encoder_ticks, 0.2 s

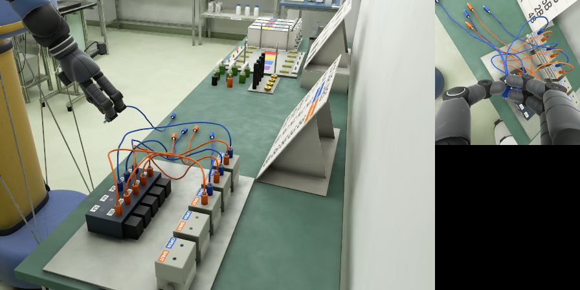R joints 96 78 -107 120 -51 -14 161, 710 -448 206, 44 18 -88, 76 -59 26, 2, tips 0 -15 160, 15 7 159, -15 12 162. Torso joints 848. Camera 1176 -1233 622, -21 84 -49, 97 26 2
3136,2931,829,3408,1462,1894,3883,2,0,-15,160,15,7,159,-15,12,162,848

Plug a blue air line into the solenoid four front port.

3086,3018,836,3400,1626,1912,3895,0,0,4,147,15,-5,151,-15,-6,151,848
